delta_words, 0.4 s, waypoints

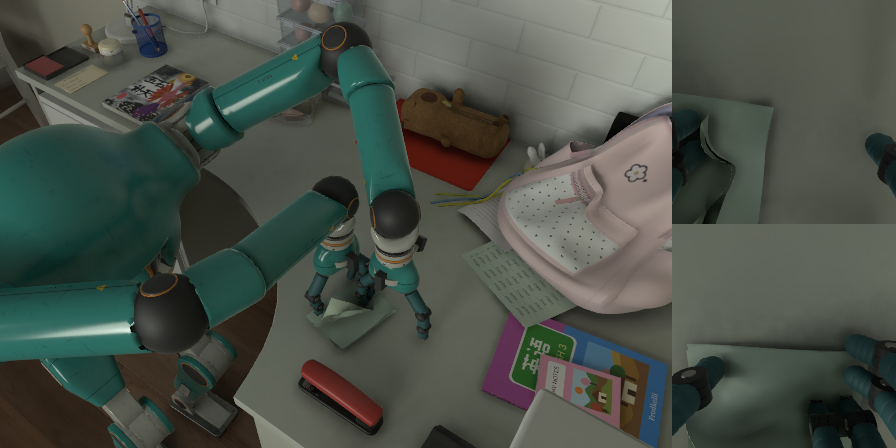R -2 808 591, 1 100 0, 70 -1 72, 79, tips 0 -48 146, 12 48 147, -12 48 147. L 97 806 545, 6 100 -6, 73 -8 -68, 108, tips 0 64 146, 12 -63 147, -12 -61 147. Camera 829, 0 73 69, 100 1 0

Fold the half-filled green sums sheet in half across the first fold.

R down 10 tipaway 0 open 1t500499499i500500500m500499500 L down 6 away 2 tipright 1 open 3t500500500i500501499m500495500
